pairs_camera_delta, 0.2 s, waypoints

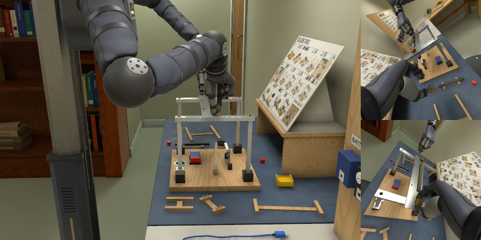R 101 -34 1035, 2 95 30, 28 -30 91, 17, tips 14 31 124, 24 62 126, 6 63 125, -10 43 56, -22 42 51. L 90 -116 1406, 4 98 17, -15 -16 97, 33, tips 15 -23 124, 23 -70 125, 6 -71 125, -10 -40 66, -22 -39 59. Base. Camera 1362, -2 -95 -30

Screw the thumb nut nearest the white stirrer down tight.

R: position x=-1 y=-1 z=+1 rotation rx=+0.4 ry=+16.5 rz=+5.3 grip=-15 thumb thumb_x=+2 thumb_y=+13 thumb_z=-3 index index_x=-1 index_y=-5 index_z=-2 middle middle_x=+0 middle_y=-6 middle_z=-2 ring ring_x=+0 ring_y=+0 ring_z=+0 little little_x=+0 little_y=+0 little_z=+0 | L: position x=+0 y=+0 z=+0 grip=+1 thumb thumb_x=+0 thumb_y=-1 thumb_z=+0 index index_x=+0 index_y=+1 index_z=+0 middle middle_x=+0 middle_y=+0 middle_z=+0 ring ring_x=+0 ring_y=+0 ring_z=+0 little little_x=+0 little_y=+0 little_z=-1
